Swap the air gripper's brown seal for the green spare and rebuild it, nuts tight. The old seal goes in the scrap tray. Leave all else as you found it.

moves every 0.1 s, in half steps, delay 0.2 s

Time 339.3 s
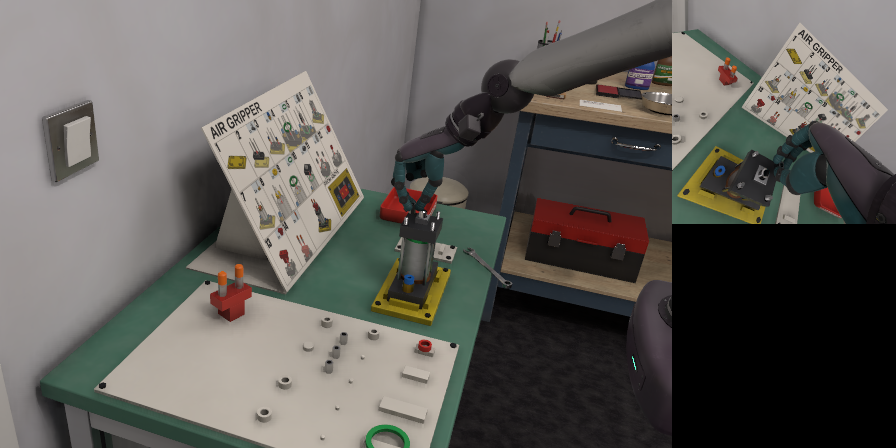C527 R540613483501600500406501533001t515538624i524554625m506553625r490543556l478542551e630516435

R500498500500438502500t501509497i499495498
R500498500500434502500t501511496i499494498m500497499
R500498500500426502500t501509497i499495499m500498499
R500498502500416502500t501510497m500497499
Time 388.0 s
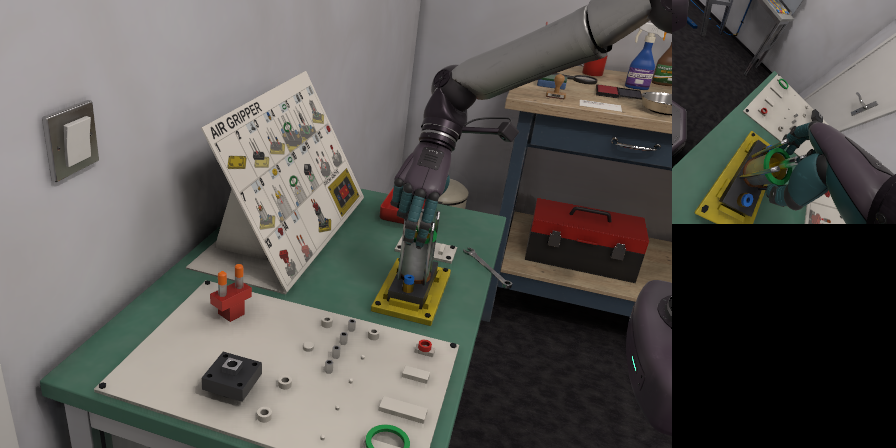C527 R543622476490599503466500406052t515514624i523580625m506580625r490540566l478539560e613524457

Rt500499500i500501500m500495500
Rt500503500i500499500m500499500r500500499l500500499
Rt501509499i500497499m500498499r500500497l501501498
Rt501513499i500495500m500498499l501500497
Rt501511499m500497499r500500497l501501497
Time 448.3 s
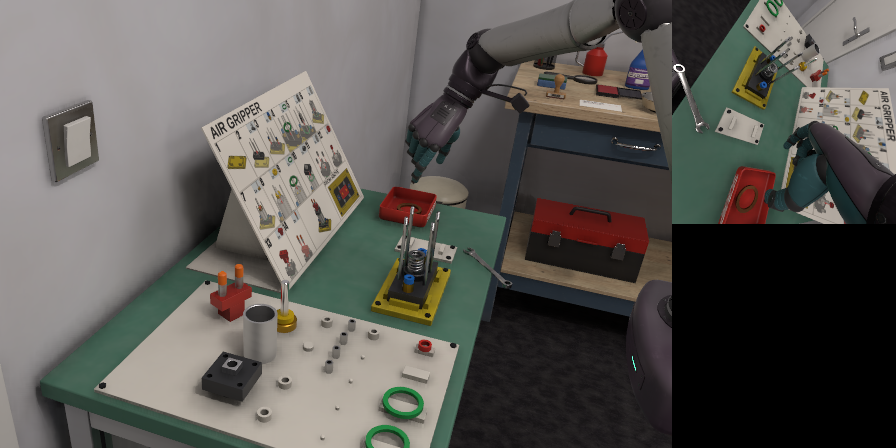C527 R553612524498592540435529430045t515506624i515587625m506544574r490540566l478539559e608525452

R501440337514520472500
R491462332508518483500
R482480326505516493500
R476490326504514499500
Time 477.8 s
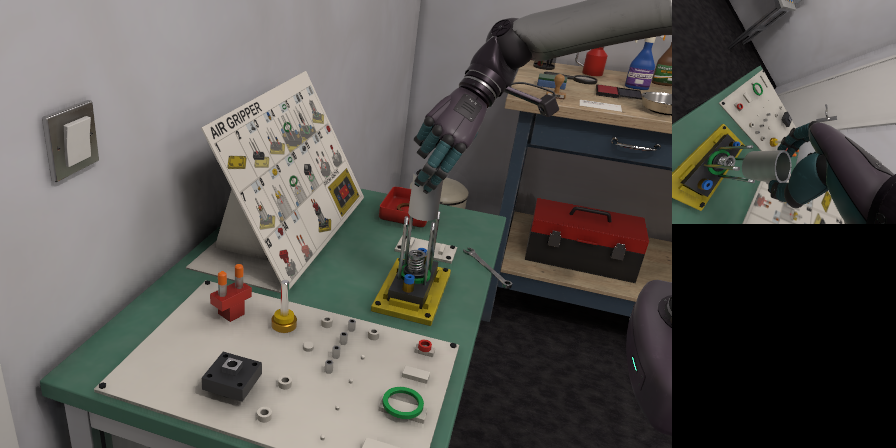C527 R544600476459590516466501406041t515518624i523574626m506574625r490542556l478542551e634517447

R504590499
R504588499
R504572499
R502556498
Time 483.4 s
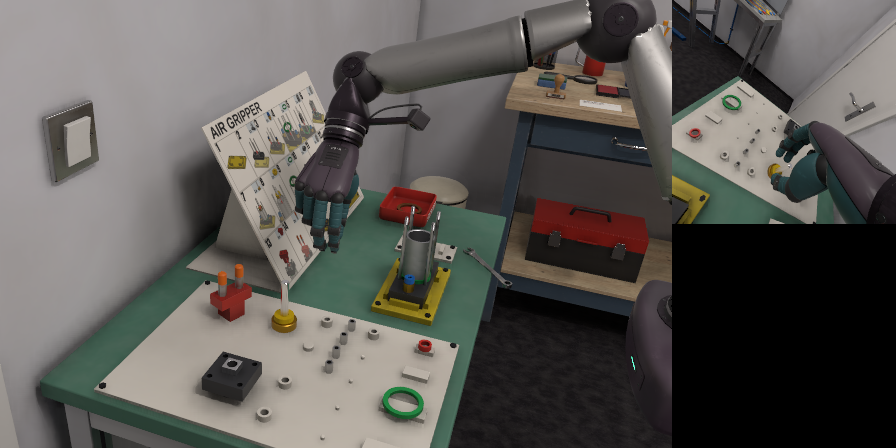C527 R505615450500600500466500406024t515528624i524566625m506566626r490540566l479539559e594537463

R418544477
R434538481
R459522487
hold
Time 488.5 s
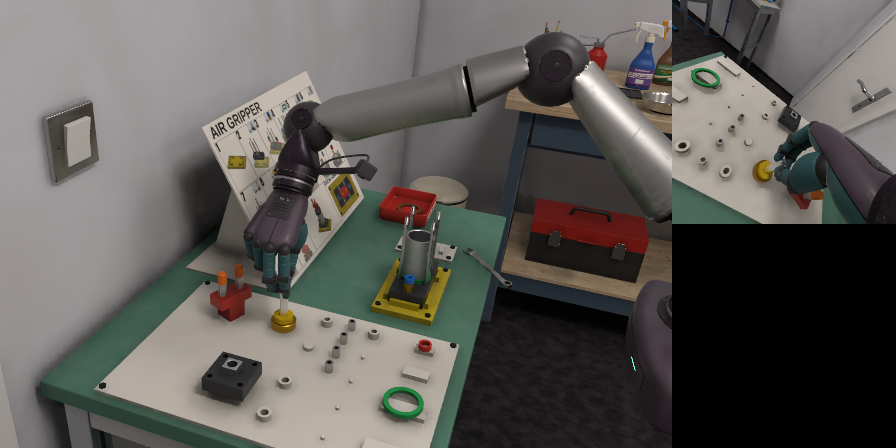C527 R490632446500600500467500406001t514539624i524558626m506551624r490542556l478541551e579552464

R510444501
R518426504
R537418513
R554422519
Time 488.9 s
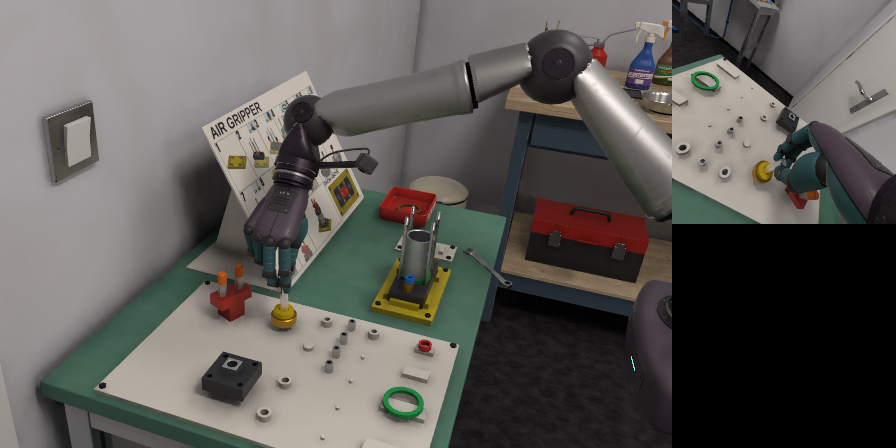C527 R490627446499600500466500406000t514539624i524558626m506551624r490542556l478541551e581549463

R569428525
R575432528
R579434528
R579436526
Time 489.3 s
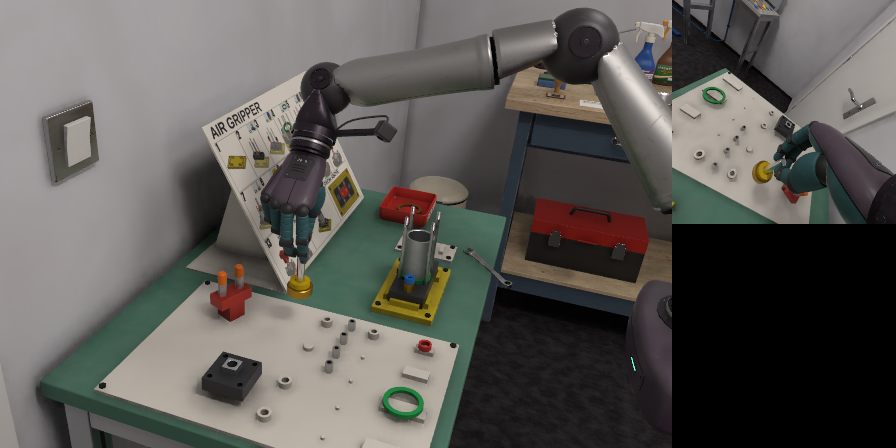C527 R498615449499600500466500406000t514539624i524558626m506551624r490542556l478541551e591540464

R579436526t505513495i497488495
R579436528
R579436530
R579440532
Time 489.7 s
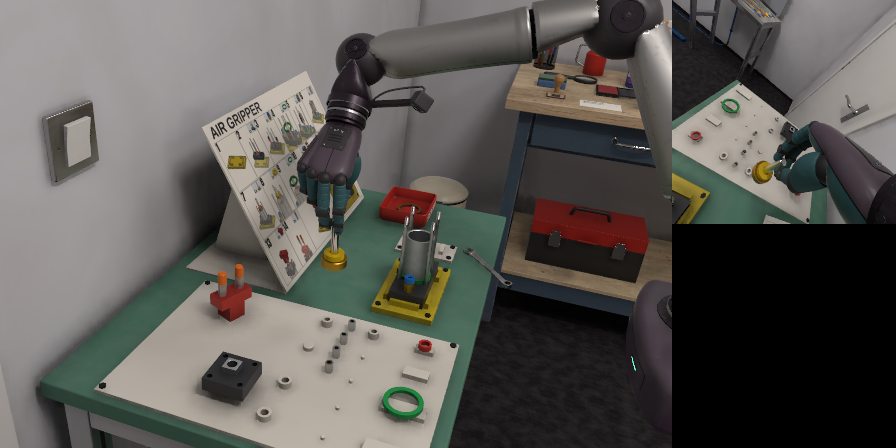C527 R511605453499600500466500406000t515539624i524558626m506551624r490542556l478541551e602531463

R580446537
R581454545
R580466555
R579478563
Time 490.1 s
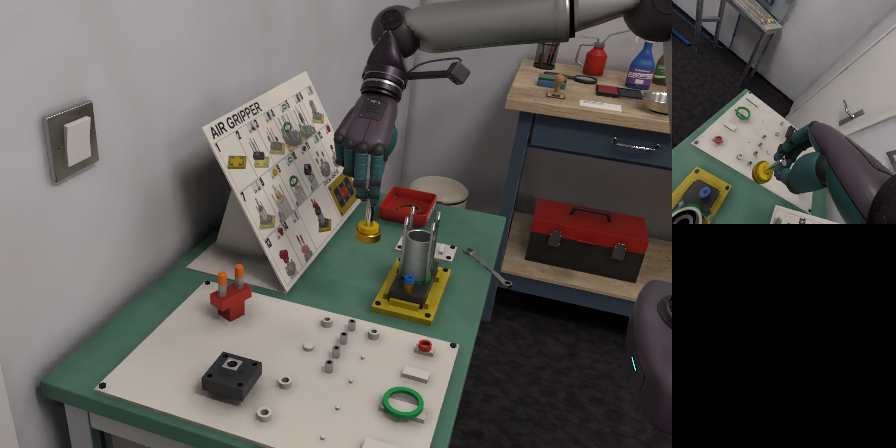C527 R523596458499600500466500406000t515539624i524558626m506551624r490542556l478541551e613525460

R576488570
R571494572
R562498564
R552498551
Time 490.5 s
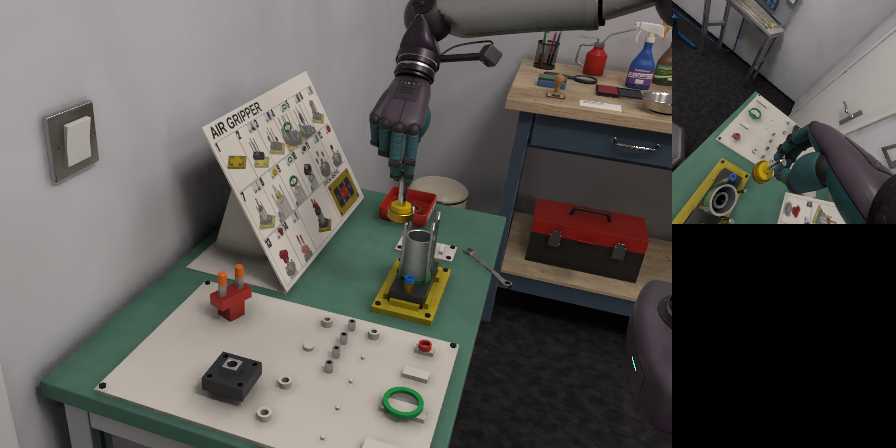C527 R535593468499600500466500406000t515539624i524558626m506551624r490542556l478541551e620523459

R534498533
R518498516
hold
Ri497487495
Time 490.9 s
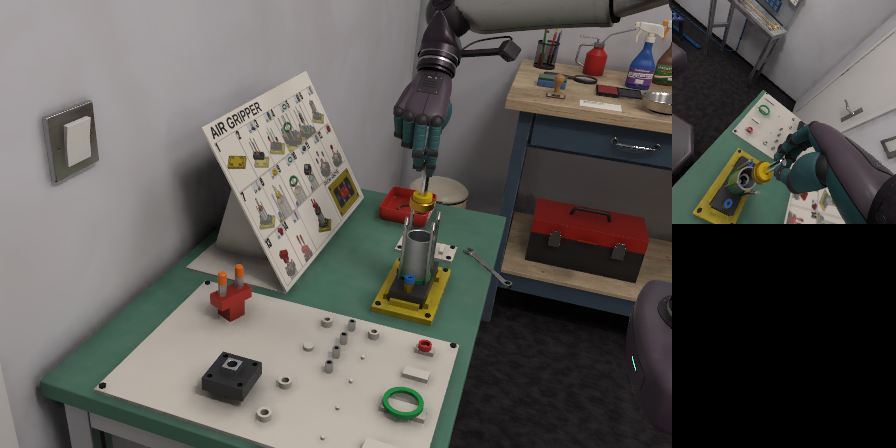C527 R543593476499600500466500406000t515539624i524558626m506551624r490542556l478541551e623522460

hold
hold
hold
hold
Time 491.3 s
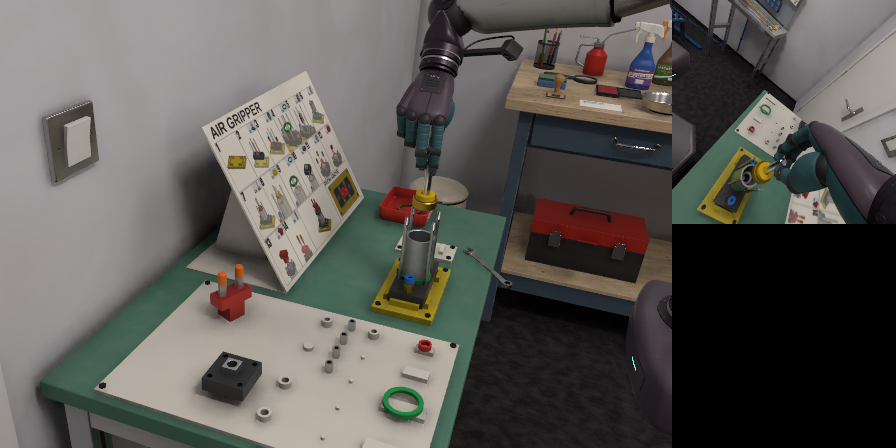C527 R543593477500600500467500406000t515539624i524558626m506551624r490542556l478541551e623522460

hold
R502498498
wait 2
R502512498498500502500
R504528499496500501500
R504550499t506513496i497486495m500500501
R504564499
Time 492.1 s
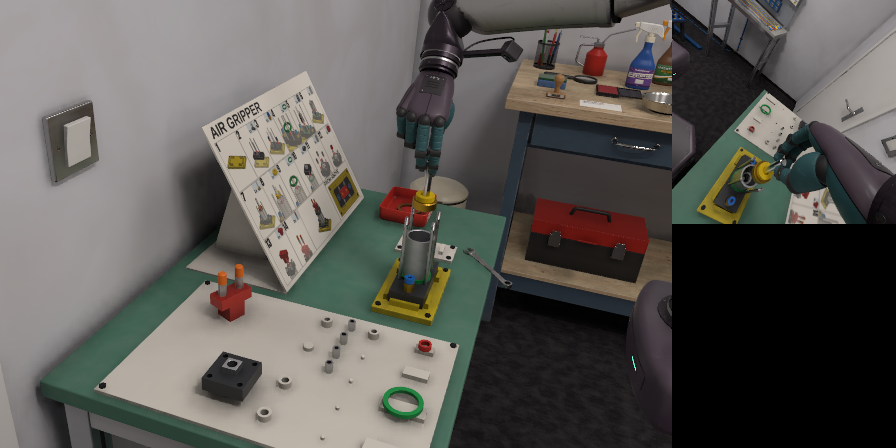C527 R543595476499600499466499406000t515539624i524558626m506551624r490542556l478541551e622522460

R502562498
R502550498e487506506
R502538498
R502532498
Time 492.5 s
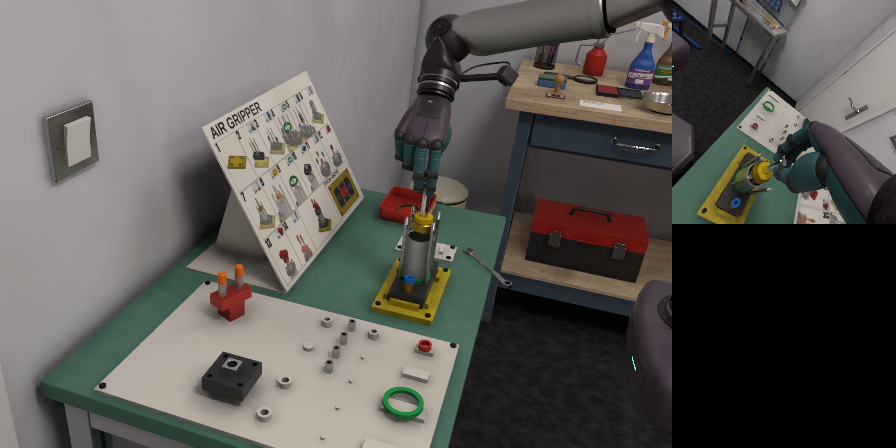C527 R543604476499600498467498406000t516539624i524558626m506551625r490542556l478541551e621524463

R502534498
R502540500
R502538500
R502534500
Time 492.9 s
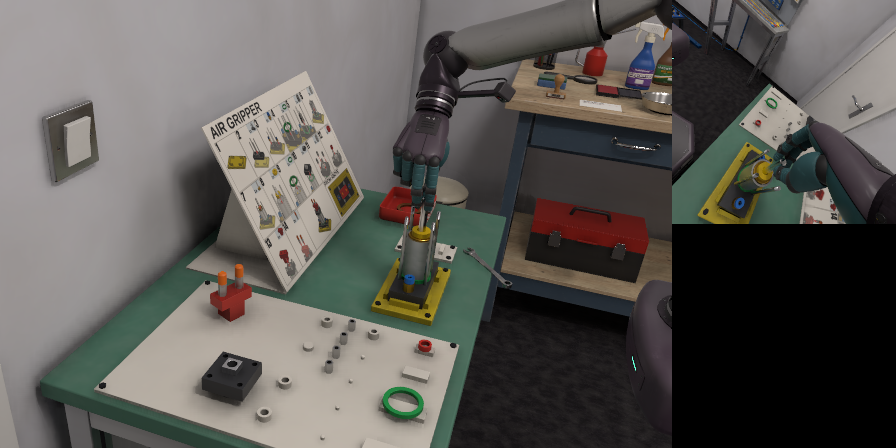C527 R543610476499600498466498406000t516539624i524558626m506551625r490542556l478541551e619525464

hold
R502510498
hold
hold
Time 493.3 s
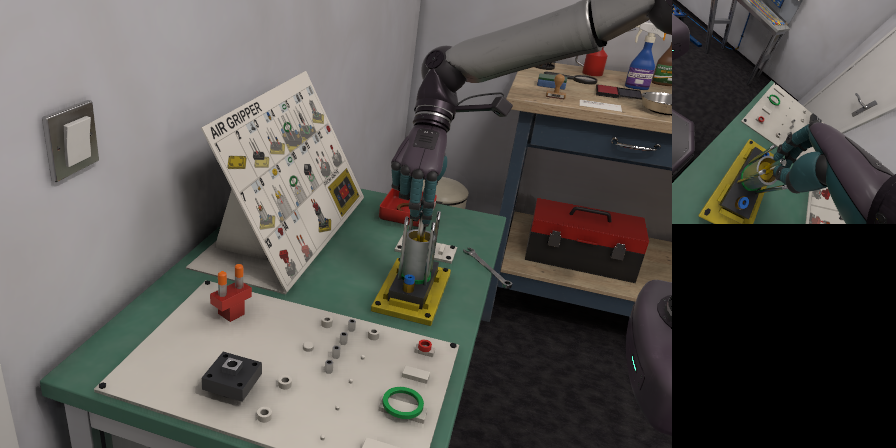C527 R543615476499600498467498406000t516539624i524558626m506551625r490542556l478541551e618526465

hold
hold
hold
R502498500
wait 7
Rt503509497i498491497
Rt501503499i499497499
Rt500499500i500501500m500501500
Rt500497500i500503500m500504500
Rt500495500i500505500m500508500
Rt500489500i500510499m500516500r500498503l501498503
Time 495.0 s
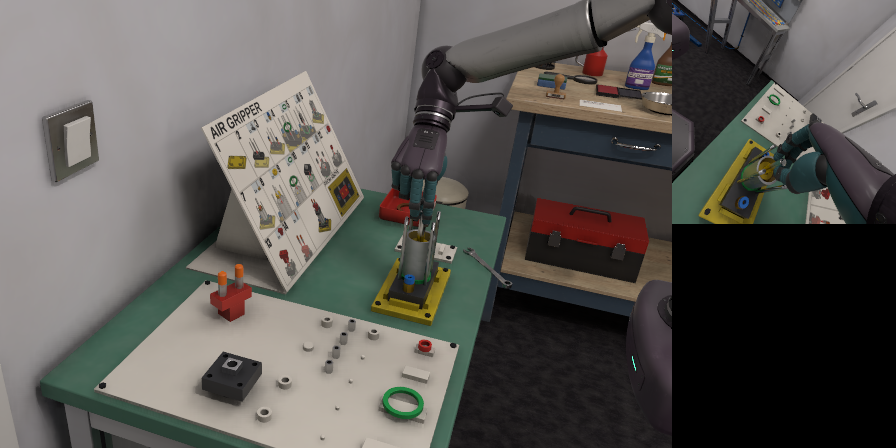C527 R543615476499600498467498406003t515537624i525559626m506551625r490542556l478541551e618526465

Ri499506500m500512501r500498506l500498505
Rt500494500r500499505l500499504
Rt500499500i499499500r500500503l500500502
Rr500500502l500500502
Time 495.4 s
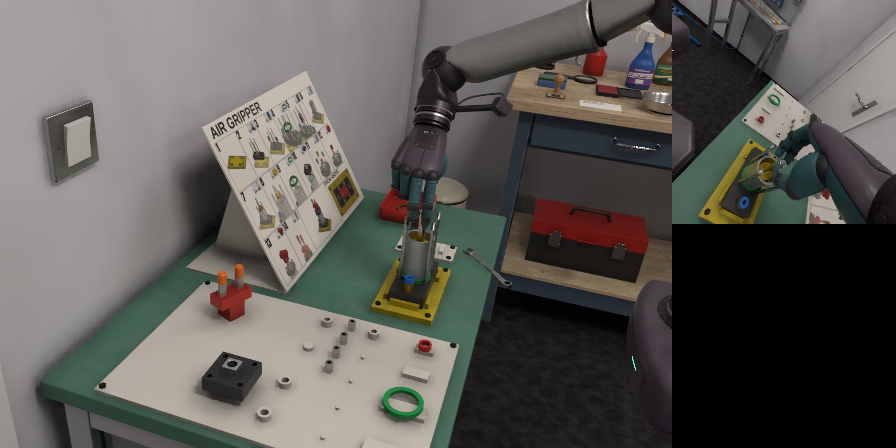C527 R543615476499600498467498406024t515528625i524567626m506566625r490540560l478540554e618526465

Rr500500502
Rr500500502
Rr500500502l501500502
Rr500500502
Rr500500502
Rl500500501
hold
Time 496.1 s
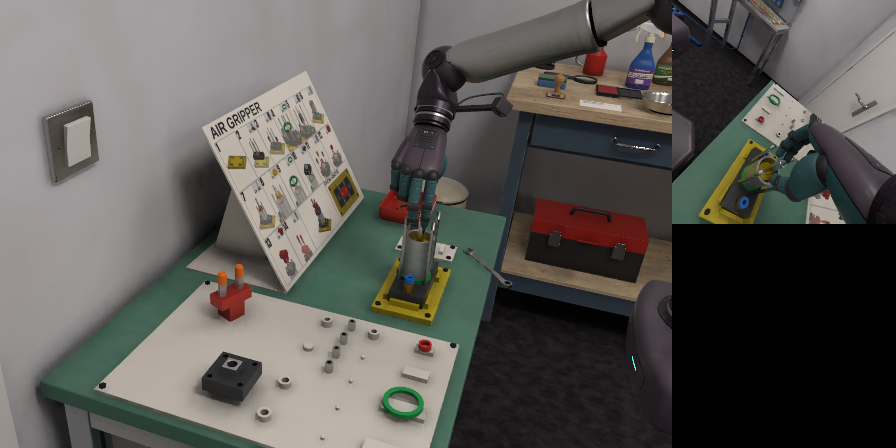C527 R543615476499600498467498406024t515528625i523566626m506566625r490541565l479539559e618526465

R502496498t500493500i500507500m500507500
R502482498t500481500i500518500m500518500
R501468492i500518500m500517500
R496458465
R491460432
R485470397502500500500
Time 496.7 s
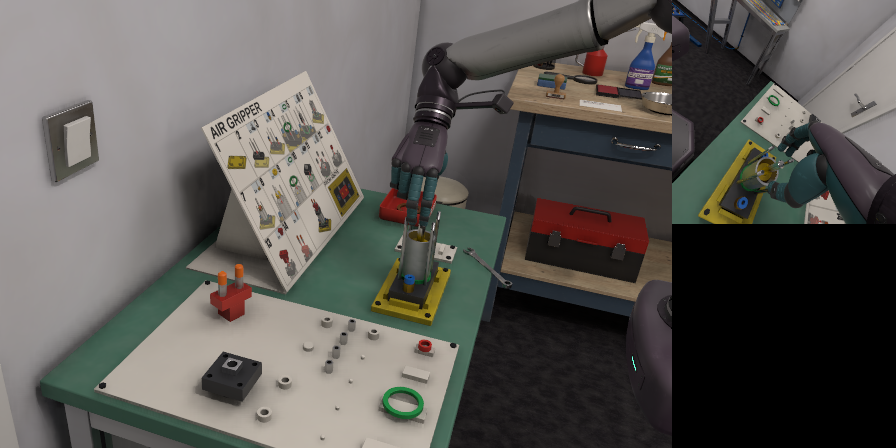C527 R543612476499600498466498406057t515511625i524583626m506583626r490541566l478539559e619524463

R482484375502500498500m500501500
R479502362
R480520358502500500500
R481538363501500504500
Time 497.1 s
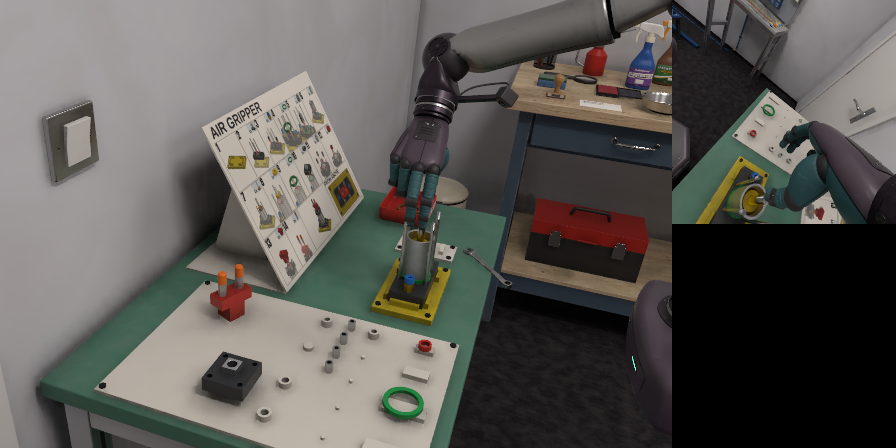C527 R540608460499600499466499406062t515508624i523585626m506585626r490541566l478539559e621521456

R485554367503500506500
R488568373503500508500
R488576375503500508500
R488580377503500508500
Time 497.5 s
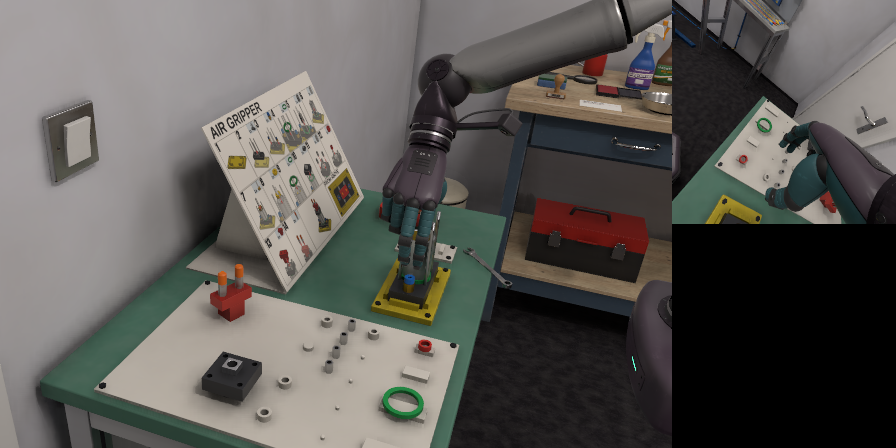C527 R536614438498600501466500406062t515508625i523585626m506585626r490541566l478539559e619520452

R489580380503500508500
R489576382501500508500
R490572392501500508500
R491558410
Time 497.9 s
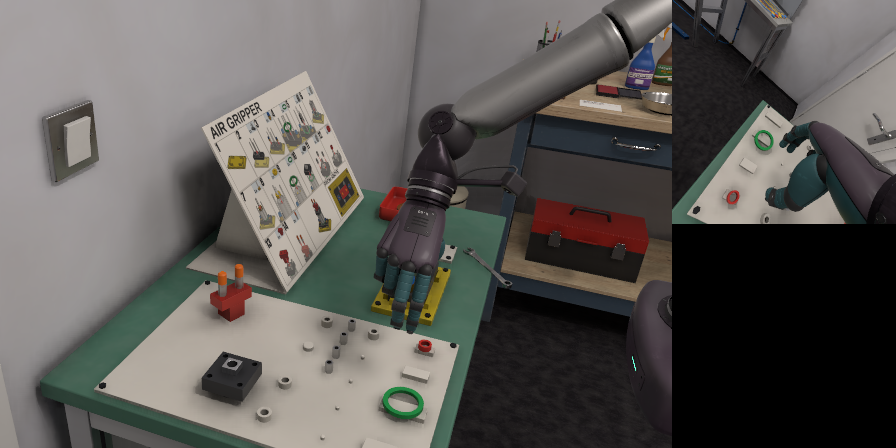C527 R534627419494600503467501406062t515508625i523585626m506585626r490541566l478539559e612523451

R496544435501502506500
R499524462
hold
hold
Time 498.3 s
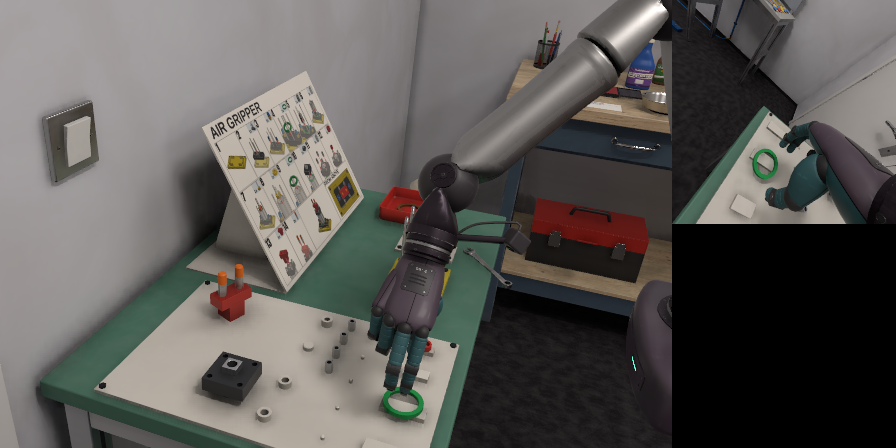C527 R532636405491600503466500406062t515508625i523585626m506585626r490541566l478539559e605526450

hold
hold
hold
hold
hold
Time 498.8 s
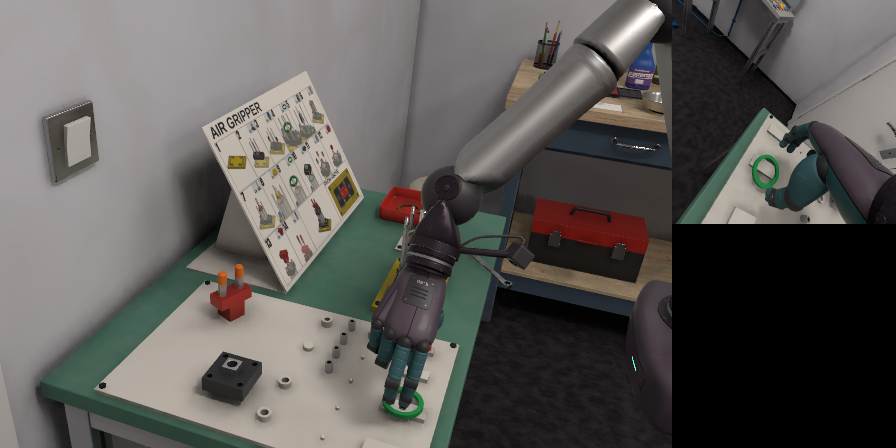C527 R532637404490599503466500406062t515508625i523585626m506585626r490541566l478539559e604526450

hold
hold
R502498502
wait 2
R504512502500498500500
R503526504
R503538504
R503540504
R503536504
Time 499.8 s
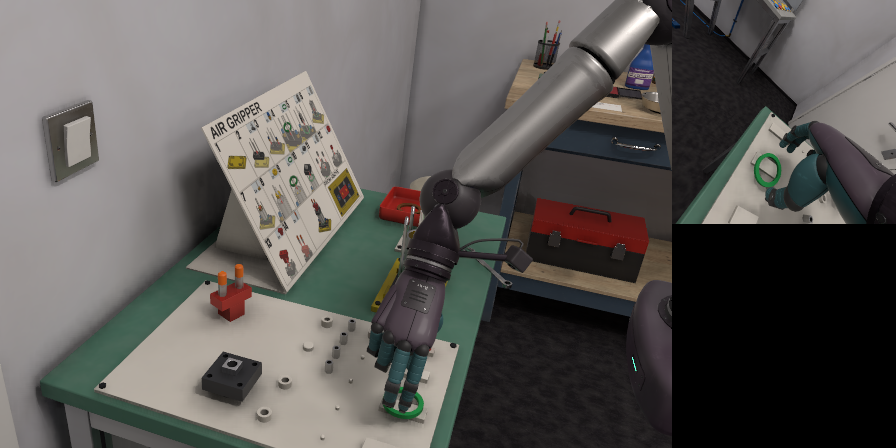C527 R532640404490599503467500406062t515508625i523585626m506585626r490541566l478539559e602527452

R504530502
R502520502500500500500
hold
hold
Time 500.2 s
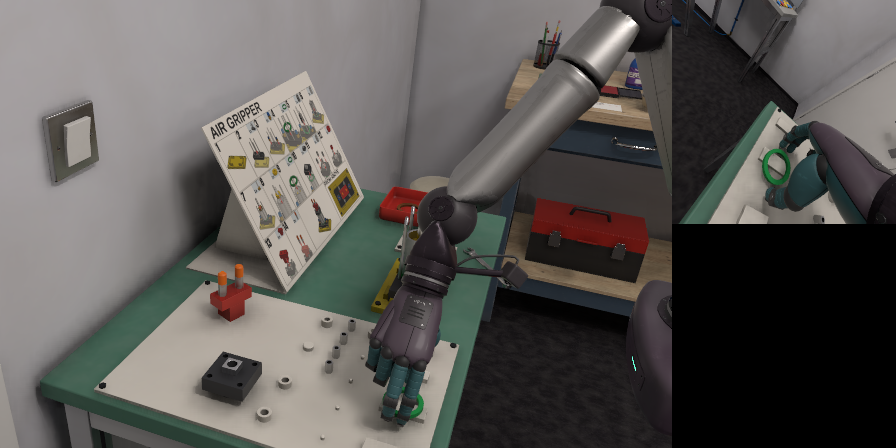C527 R532646404491600503467500406062t515508625i523585626m506585626r490541566l478539559e598530454

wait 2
Rt500505500i500496500m500495500
hold
Ri500496500m500495500
Rt500504500i500496500m500495500
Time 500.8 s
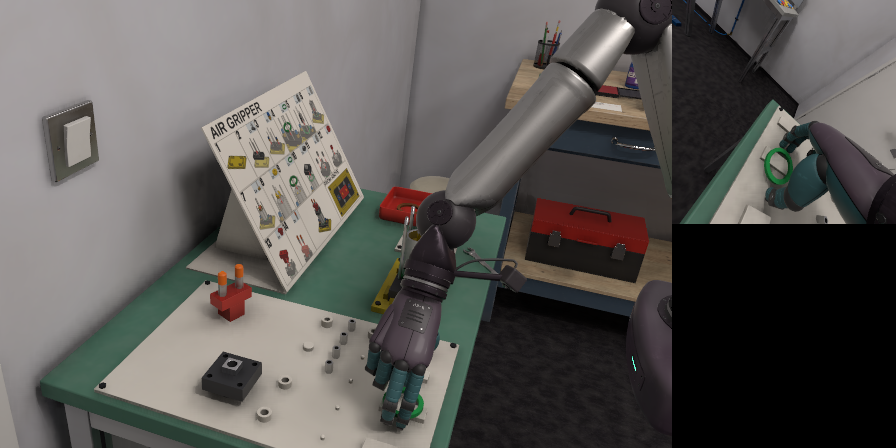C527 R532646404491600503467500406058t515510625i523583626m506583626r490541566l478539559e598530455

Rt500504500i500495500m500495500
Rt500504500i500495500m500495500
Rt500499500i500495500m500499500
Rt500503499i500499499m500498499
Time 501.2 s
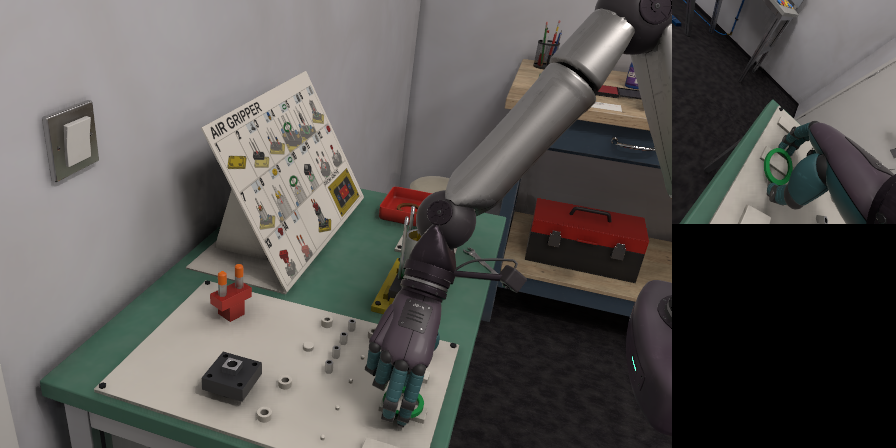C527 R532646404491600503467500406049t515514625i524578626m506577626r490541566l478539559e598530455

Rt501509499i500497499m500497499r500500498l500500499
Rt501513498i500497499m500495498r500500497l501500497
Rt501511499
Ri499494500m500494499r500500497
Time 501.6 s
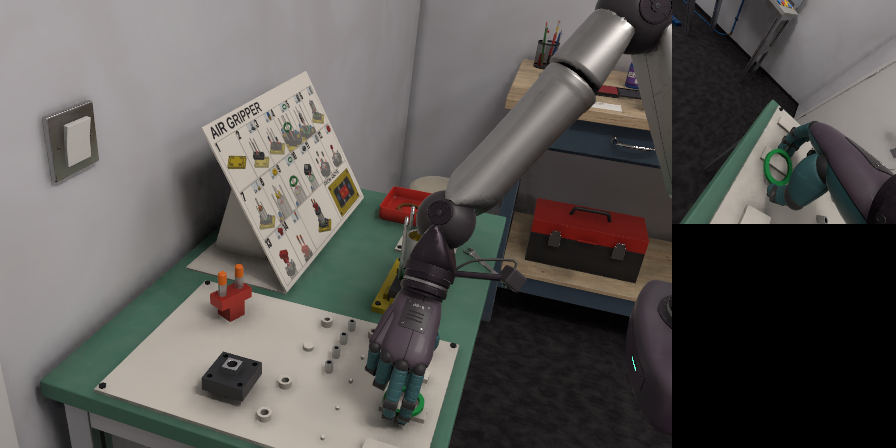C527 R532646404491600503467500406047t515515624i524577625m506576625r490541565l478539559e598530455

Rt500510499r500500497l501500498
Rl500500498
Rm500495499r500500497l500500498
Ri500495499l500500498
